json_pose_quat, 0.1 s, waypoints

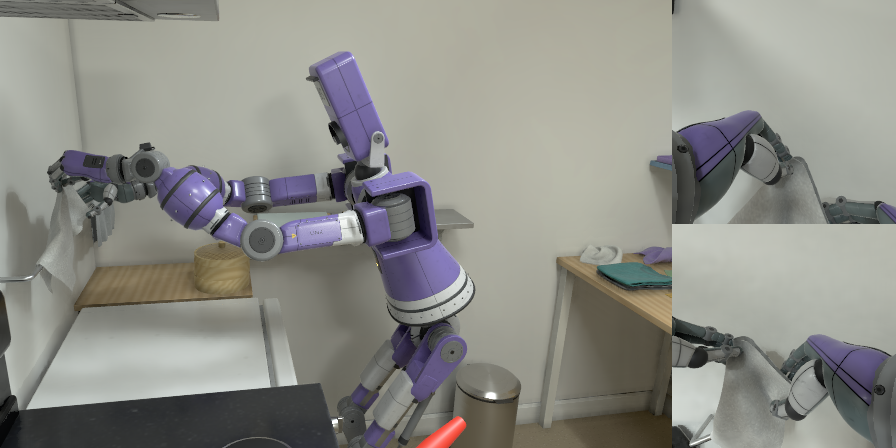R 791 49 358, 43 80 -42, 90 -37 22, 35, tips 15 21 124, 21 71 126, 4 71 126, -12 72 122. L 810 99 441, 67 -47 -57, -74 -35 -57, 0, tips 15 -40 124, 21 -53 126, 5 -52 125, -12 -46 120. Base. Camera 404 1408 724, -16 -94 -29, -99 16 2
{"right": {"position": [0.791, 0.049, 0.358], "rotation": [0.217, -0.665, -0.515, -0.495], "gripper": 0.035, "thumb": [0.015, 0.021, 0.124], "index": [0.021, 0.071, 0.126], "middle": [0.004, 0.071, 0.126], "ring": [-0.012, 0.072, 0.122]}, "left": {"position": [0.810, 0.099, 0.441], "rotation": [0.036, -0.681, 0.568, -0.460], "gripper": 0.000, "thumb": [0.015, -0.040, 0.124], "index": [0.021, -0.053, 0.126], "middle": [0.005, -0.052, 0.125], "ring": [-0.012, -0.046, 0.120]}, "base": [0.000, 0.000, 0.000]}

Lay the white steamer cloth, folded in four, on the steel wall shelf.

{"right": {"rotation": [0.213, -0.663, -0.518, -0.497], "gripper": 0.029, "thumb": [0.015, 0.024, 0.124], "index": [0.021, 0.066, 0.126], "middle": [0.004, 0.067, 0.126], "ring": [-0.012, 0.068, 0.122]}, "left": {"thumb": [0.019, -0.070, 0.109], "index": [0.020, -0.033, 0.117], "middle": [0.005, -0.043, 0.120]}}
